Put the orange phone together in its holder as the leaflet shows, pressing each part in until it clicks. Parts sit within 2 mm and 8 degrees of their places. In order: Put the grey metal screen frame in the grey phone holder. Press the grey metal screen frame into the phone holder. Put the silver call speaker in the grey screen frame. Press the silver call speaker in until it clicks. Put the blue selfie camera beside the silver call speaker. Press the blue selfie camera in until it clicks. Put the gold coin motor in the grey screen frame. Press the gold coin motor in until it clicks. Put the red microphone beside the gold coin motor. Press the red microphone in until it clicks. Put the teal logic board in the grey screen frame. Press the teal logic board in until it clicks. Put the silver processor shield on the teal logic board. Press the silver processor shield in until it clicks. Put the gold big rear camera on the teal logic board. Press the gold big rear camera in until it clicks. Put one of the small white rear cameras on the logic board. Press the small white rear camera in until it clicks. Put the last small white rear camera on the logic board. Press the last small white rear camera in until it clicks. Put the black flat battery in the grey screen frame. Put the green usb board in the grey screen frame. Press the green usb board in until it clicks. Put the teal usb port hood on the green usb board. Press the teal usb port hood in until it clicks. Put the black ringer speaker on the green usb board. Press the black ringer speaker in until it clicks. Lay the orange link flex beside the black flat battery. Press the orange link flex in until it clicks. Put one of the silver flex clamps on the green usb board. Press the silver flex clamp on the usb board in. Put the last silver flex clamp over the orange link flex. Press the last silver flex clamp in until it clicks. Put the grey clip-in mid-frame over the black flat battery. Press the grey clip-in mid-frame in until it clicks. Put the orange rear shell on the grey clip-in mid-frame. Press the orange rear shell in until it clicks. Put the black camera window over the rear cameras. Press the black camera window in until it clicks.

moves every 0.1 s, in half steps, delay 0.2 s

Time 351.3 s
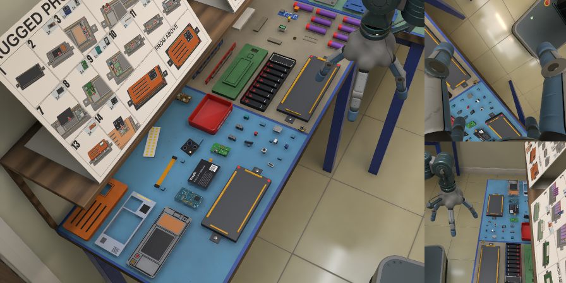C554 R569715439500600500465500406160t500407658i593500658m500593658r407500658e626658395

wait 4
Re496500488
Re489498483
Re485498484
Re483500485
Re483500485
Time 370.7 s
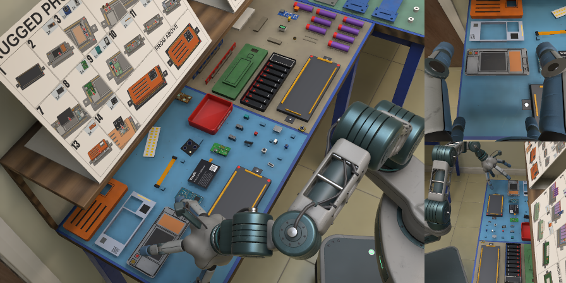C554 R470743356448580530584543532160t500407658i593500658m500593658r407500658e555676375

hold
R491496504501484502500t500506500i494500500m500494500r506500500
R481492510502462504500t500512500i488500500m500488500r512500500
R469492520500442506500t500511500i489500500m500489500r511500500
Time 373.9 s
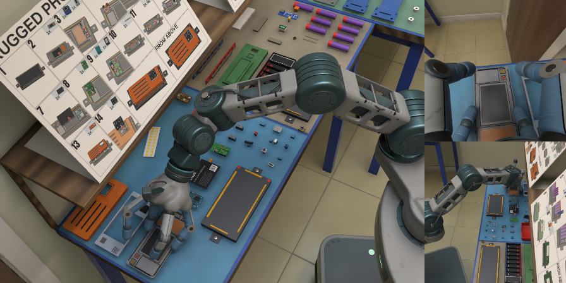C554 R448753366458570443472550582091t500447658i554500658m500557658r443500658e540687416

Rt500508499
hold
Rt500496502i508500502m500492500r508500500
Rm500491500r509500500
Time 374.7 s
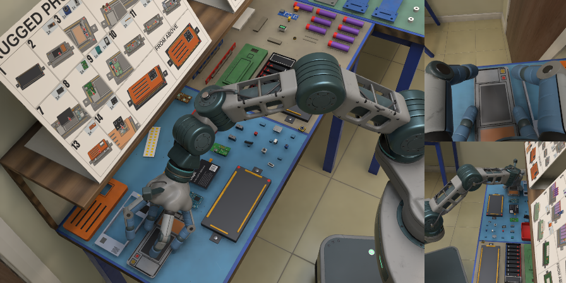C554 R448753366458571443472550582087t500451658i548500657m500557658r443500658e540687416

R499498498m500484498r516500498
R499492498m500483498r517500498
R500484500m500481497r519500497
R501480502m500480497r520500497
R498480501m500479497r521500497
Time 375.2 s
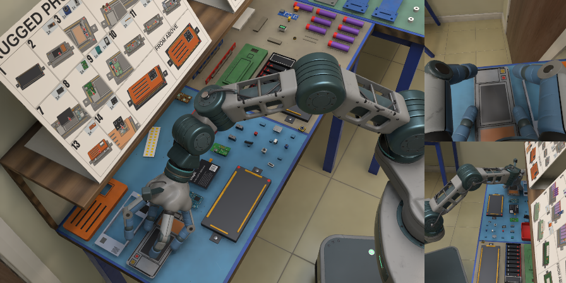C554 R448752365458571443472550582088t500450658i550500657m500557658r443500658e540686416

R498482501m500477496r522500496
R500488500m500476496r524500496
Rm500475495r525500495
Rm500474495r526500495
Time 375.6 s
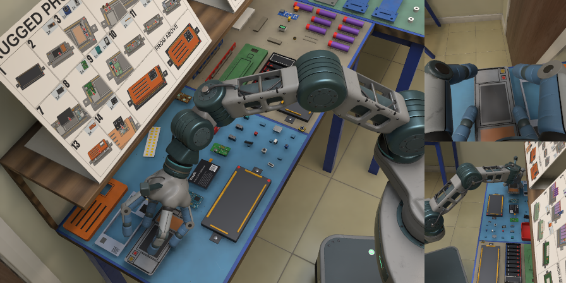C554 R447749366458570443472550582088t500450658i550500657m500557658r443500658e540685416

Rm500472494r528500494
R503498503m500471494r529500494
R523494514m500470493r530500493
R550488526m500469493r531500493
R578484541m500467492r533500492e574470525
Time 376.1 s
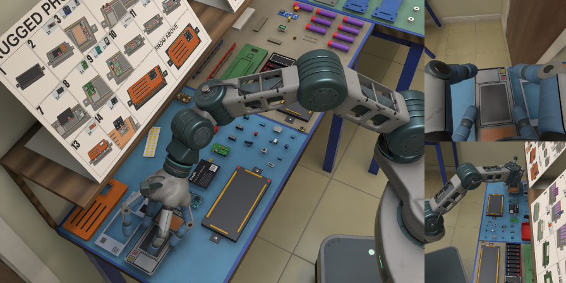C554 R448748366458570443472550582088t500450658i550500657m500557658r443500658e541684416

R597486550501498497500m500466492r534500492e590468529
R607490557m500465491r535500491
R607494557m500464491r536500491
R606502555499500498500m500463490r537500490
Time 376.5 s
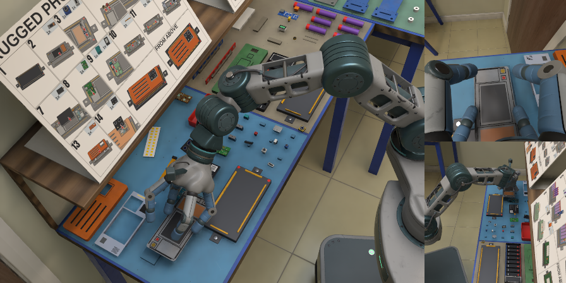C554 R463746374458571443472550582088t500450658i550500657m500557658r443500658e555678421

R601508555m500462489r538500490
R579514543m500460489r539500489
R553518528m500459488r541500488
R527514512m500458487r542500488
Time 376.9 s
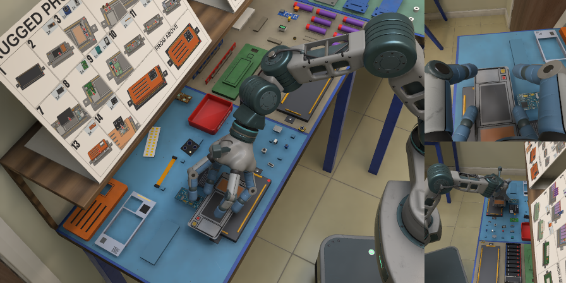C554 R486746386458571443473550582088t500450658i550500657m500557658r443500658e575671425

Rm500457487r543500487
Rr544500486
Rm500456486r545500486
Rm500455486
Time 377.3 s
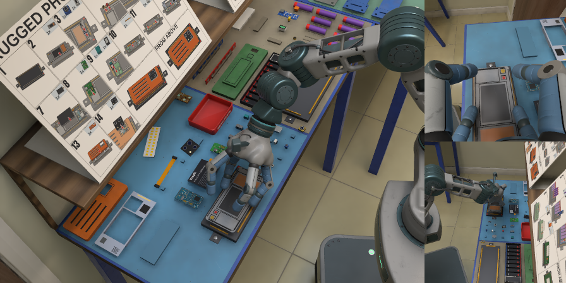C554 R493748390458571443473550582088t500450658i550500657m500557658r443500658e580670426

R500502500502500499500r546500485
R498508501m500454485r547500485
R500512500m500453485r548500485
R500512500m500452485
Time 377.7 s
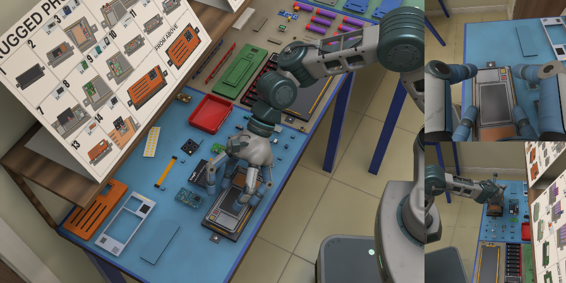C554 R493749390459571443473550582088t500450658i550500657m500557658r443500658e580670426

R500506500
R500504500
Rt500487500i513500500m500463490r537500490
Rt500485500i516500500m500466492r534500492
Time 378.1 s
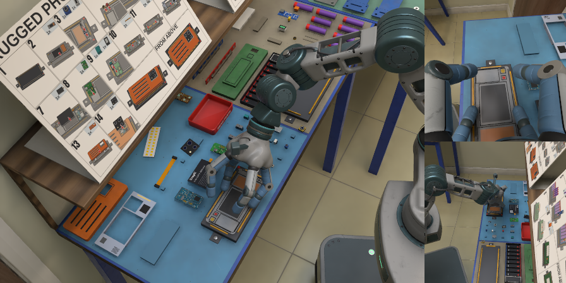C554 R493751390459571443473550582088t500450658i550500657m500557658r443500658e579671426

Rm500468493r532500493
Rt500495500m500469493r531500493
Rm500471494r529500494
Rm500473494r528500494
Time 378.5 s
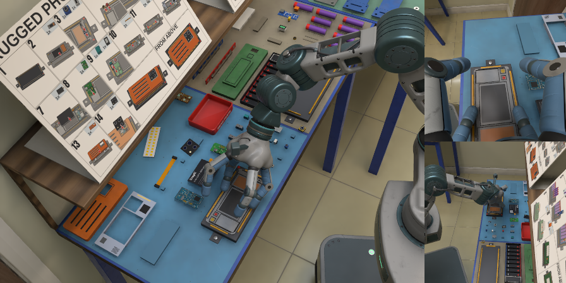C554 R493751390459571443473550582102t500436658i564500657m500557658r443500658e579671426

Rm500474495r526500495
Rm500476495r524500495
Rm500477495r523500495
Rm500479496r521500496
Rm500481496r520500496
Rm500482497r518500497
Rm500484497r516500497
Rm500485497r515500497
Rm500487498r513500498
Rm500488498r511500498
Rm500490499r510500499
Rm500492499r508500499
Rm500493499r507500499
Rm500495500r505500500
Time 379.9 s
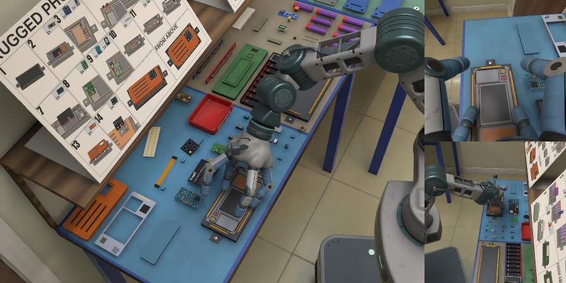C554 R493751390459571443473550582103t500435658i565500657m500557657r443500657e579671426

Rm500497500r504500500
Rm500498500r502500500
Rm500499500r501500500
Rm500501500r499500500
Rm500503500r497500500
Rm500505500r495500500
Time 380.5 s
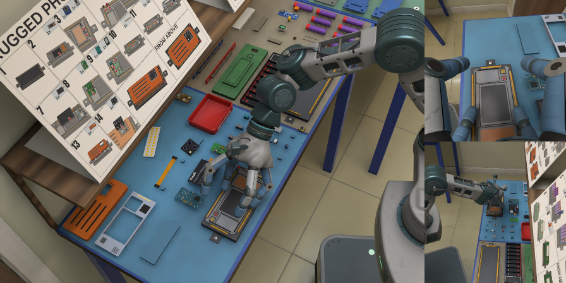C554 R493751390459571443473550582104t500435658i565500657m500557657r443500657e579671426

Rm500507500r493500500
Rm500506500r494500500
Rm500506500r494500500
R500502500m500506500r494500500
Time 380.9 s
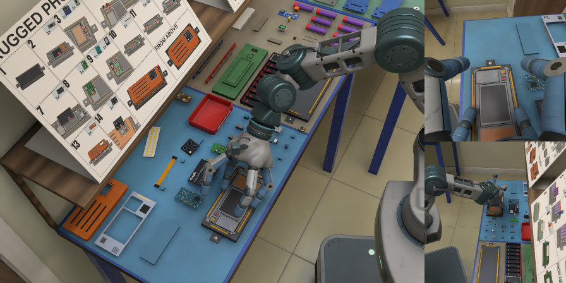C554 R493751390459571443473550582107t500435658i565500657m500561657r439500657e579671426

R500502500m500506500r494500500
R500502500r493500500
Rm500501500
Rm500499500r493500500
Rm500498500r499500500
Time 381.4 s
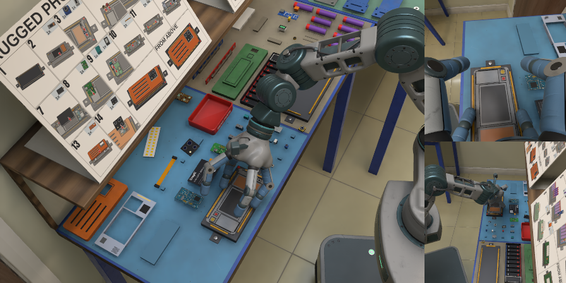C554 R493751390459571443473550582113t500435658i565500657m500567657r437500657e579671426

Rr501500500
Rm500499500
R500498500
R500494500
R499488498
R499484498
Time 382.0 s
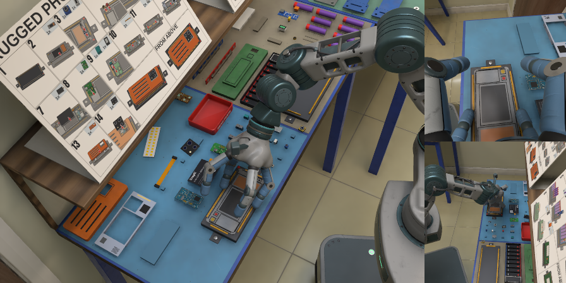C554 R493751390459572444473550583112t500435658i565500657m500566657r434500657e579671426

R500484500t500510500i489500500m500489500r511500500
R500488500t500511500i488500500m500488500r512500500
R500492500t500511500i488500500m500488500r512500500
Rt500512500i488500500m500488500r512500500
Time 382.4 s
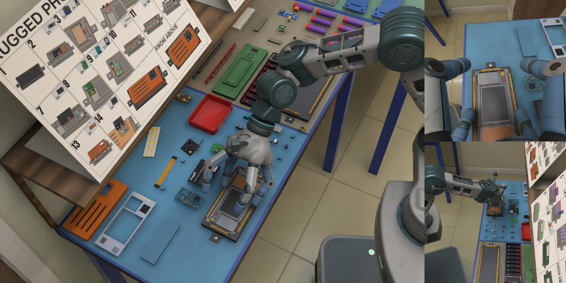C554 R493748390459571444473550583102t500440658i561500657m500561657r439500658e580670426

Rt500512500i488500500m500488500r512500500
Rt500513500i488500500m500488500r512500500
R500510500503500497500t500513500i488500500m500488500r512500500
R503532503510500493500t500513500i488500500m500488500r512500500e494510492
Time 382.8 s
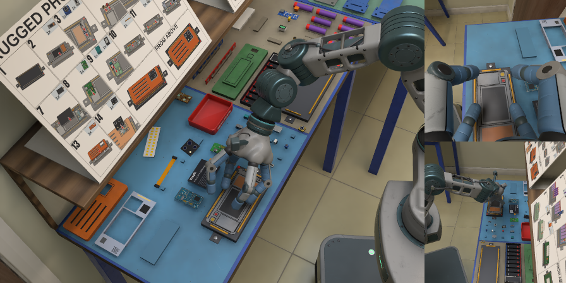C554 R493747390459571444473550583072t500455658i546500658m500546658r453500658e581669426

R505542502512500493500t500513500i488500500m500488500r513500500
R503530501507500495500t500506500i489500500m500488500r512500500
R500518500t500505500i495500500m500495500r506500500
R500512500t500502500
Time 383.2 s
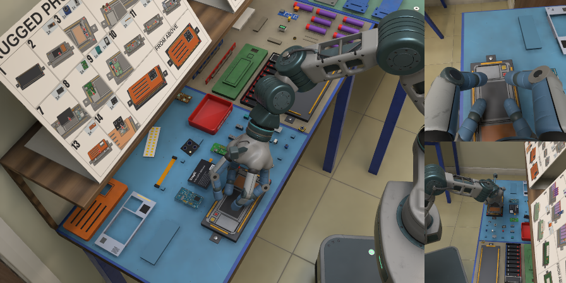C554 R494753390462576448475546585042t500471658i532500658m500532658r468500658e579671425

R500508500t500505498i495500498m500496498r505500498
R500510500t500500499i498500500m500498500r502500500
R500512500i498500500m500498500r502500500
R502510499t500498501m500500502
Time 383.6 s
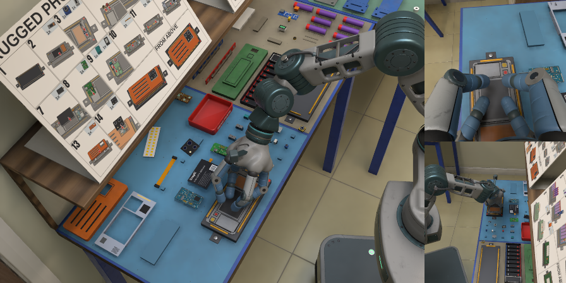C554 R494756390462577448475546585031t500476657i526500657m500526656r474500657e578671425

R500510500r498500502
R501510502m500502502
R500502500t500489500i511500500m500516502r484500502
R500490500t500478500i523500500m500532501r468500501
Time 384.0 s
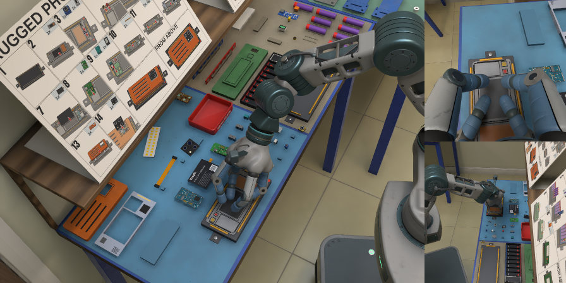C554 R494756390462576448475545585030t500474658i526500657m500523657r477500656e578672425

R500476500t500470500i533500500m500544500r456500500
R500470500t500471500i531500500m500553495r447500495
R501478497m500546492r453500492
R498490501m500531495r478500497
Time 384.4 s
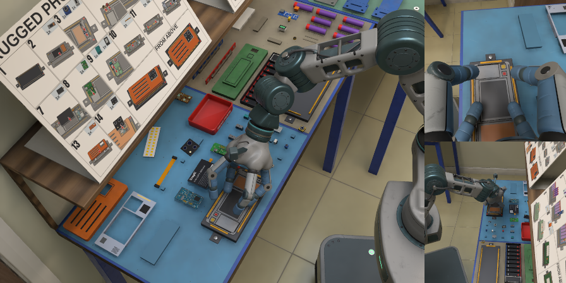C554 R494752390462577448475545585085t500448658i551500658m500551658r450500657e579671425

Rm500497501r506500502
Rm500484505r516500505
Rm500483505r514500504
R508496509502500499500t500510500i490500500m500485503r514500502
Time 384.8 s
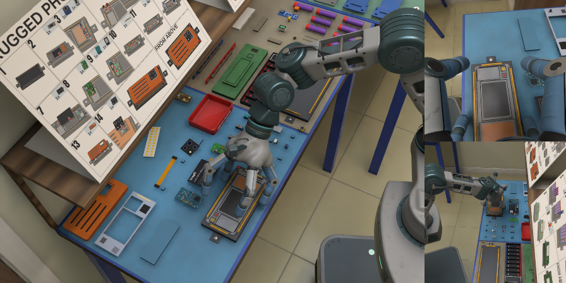C554 R494750390462577448475546585127t500434658i566500658m500580654r423500655e580670425

R523490529504500498500t500511500i488500500m500486501r513500501
R542488552505500496500t500511500i488500500m500488500r512500500
R557492574507500495500t500512500i488500500m500489500r511500500
R569498586508500494500t500512500i488500500m500488500r512500500
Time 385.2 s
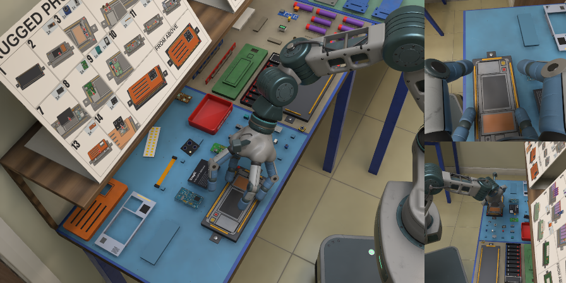C554 R497749394463578450475544586098t500443658i557500658m500561658r440500658e582669425

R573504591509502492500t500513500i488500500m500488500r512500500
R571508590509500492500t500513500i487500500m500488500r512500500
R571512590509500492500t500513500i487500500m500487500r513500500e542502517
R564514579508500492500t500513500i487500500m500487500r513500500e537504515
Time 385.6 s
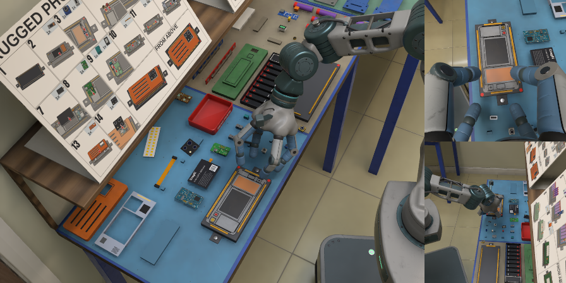C554 R512749413466583455478540589070t500459658i543500658m500547658r453500658e593666429

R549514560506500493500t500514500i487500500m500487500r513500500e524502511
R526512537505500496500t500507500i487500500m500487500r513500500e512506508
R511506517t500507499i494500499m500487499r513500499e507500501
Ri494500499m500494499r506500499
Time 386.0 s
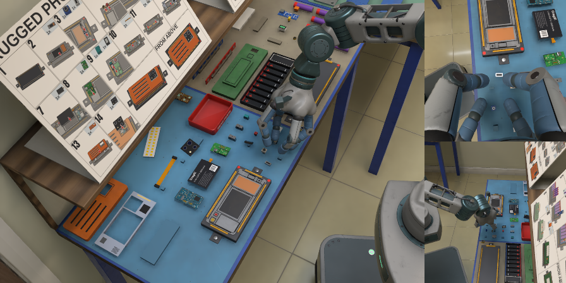C554 R524752428470586459480536591037t500476658i528500658m500532658r469500658e601666432

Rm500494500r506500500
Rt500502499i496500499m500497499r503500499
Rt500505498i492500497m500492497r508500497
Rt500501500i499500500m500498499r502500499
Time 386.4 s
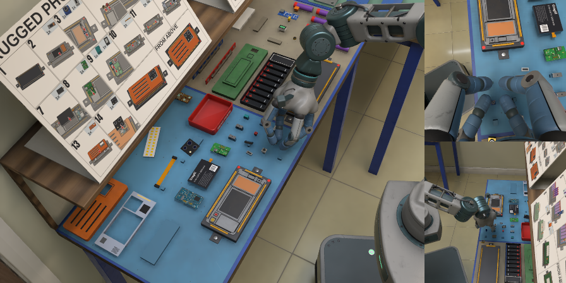C554 R525752430470586460480535591023t500480657i521500657m500522657r478500657e602666432

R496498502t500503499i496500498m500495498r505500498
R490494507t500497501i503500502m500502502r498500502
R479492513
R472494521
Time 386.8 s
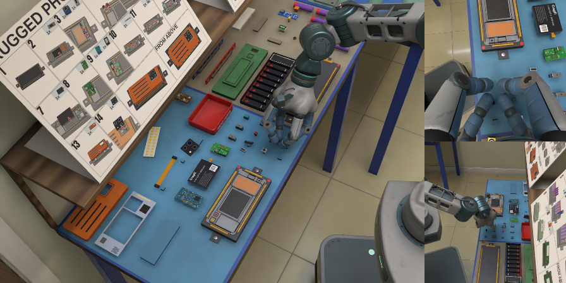C554 R525752430470587460480535591015t500483656i516500656m500517655r483500656e601666432

R466498523
R464504524i501500500r499500500
R468506522
R477508516
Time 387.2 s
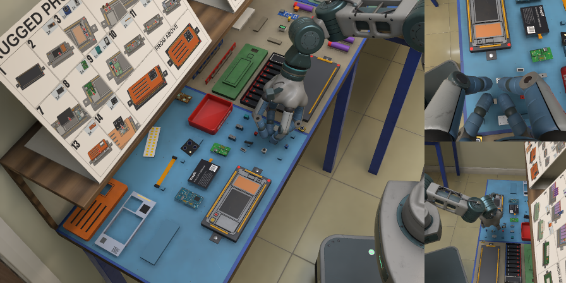C554 R519751434470587460480536591020t500480657i519500657m500520657r481500658e596668436

R487506510
R493502505
R498500501
hold
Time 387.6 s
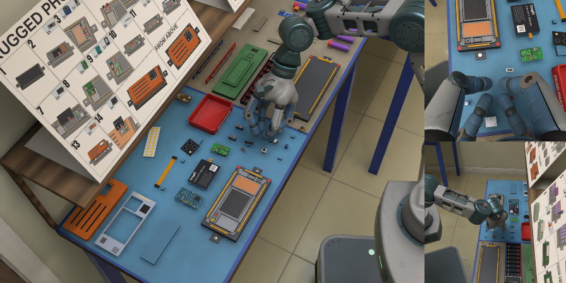C554 R514752437470587460480536591020t500480657i520500657m500520658r480500657e591670439

hold
R487496510
R474494520
R470500521499498498500
